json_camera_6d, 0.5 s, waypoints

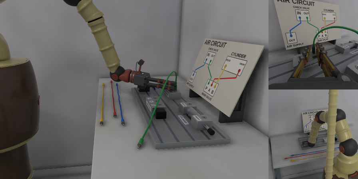R 180 -22 1023, 95 21 -23, -28 25 -93, 24. Camera 1138, 0 -96 -29
{"arm": {"position": [0.180, -0.022, 1.023], "rotation": [0.135, -0.945, -0.297, -0.279, 0.251, -0.927], "gripper": 0.024}}

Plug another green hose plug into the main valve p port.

{"arm": {"position": [0.056, -0.060, 1.040], "rotation": [0.048, -0.719, -0.693, -0.431, 0.611, -0.664], "gripper": 0.024}}
